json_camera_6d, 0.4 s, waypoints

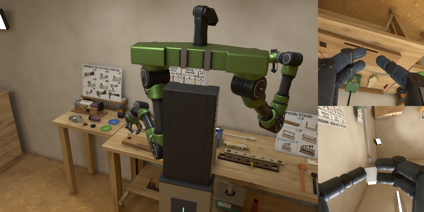R 541 -272 1662, -81 -4 58, -56 33 -76, 12, tips 0 -15 128, 12 14 130, -12 14 130. L -161 166 1897, 7 74 67, -98 -9 20, 15, tips 0 17 145, 12 -16 146, -12 -16 146. Base. Camera 2030, 0 -91 -42
{"right": {"position": [0.541, -0.272, 1.662], "rotation": [0.160, 0.944, 0.289, -0.560, 0.328, -0.761], "gripper": 0.012, "thumb": [0.000, -0.015, 0.128], "index": [0.012, 0.014, 0.130], "middle": [-0.012, 0.014, 0.130]}, "left": {"position": [-0.161, 0.166, 1.897], "rotation": [-0.203, 0.672, -0.712, -0.976, -0.086, 0.198], "gripper": 0.015, "thumb": [0.000, 0.017, 0.145], "index": [0.012, -0.016, 0.146], "middle": [-0.012, -0.016, 0.146]}, "base": [0.000, 0.000, 0.000]}

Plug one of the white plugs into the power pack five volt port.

{"right": {"position": [0.540, -0.341, 1.657], "rotation": [0.156, 0.944, 0.290, -0.566, 0.326, -0.757], "gripper": 0.000, "thumb": [0.000, -0.006, 0.123], "index": [0.012, 0.006, 0.126], "middle": [-0.012, 0.007, 0.127]}, "left": {"position": [-0.161, 0.166, 1.897], "rotation": [-0.203, 0.671, -0.713, -0.976, -0.085, 0.198], "gripper": 0.016, "thumb": [0.000, 0.017, 0.145], "index": [0.012, -0.016, 0.146], "middle": [-0.012, -0.016, 0.146]}, "base": [0.000, 0.000, 0.000]}
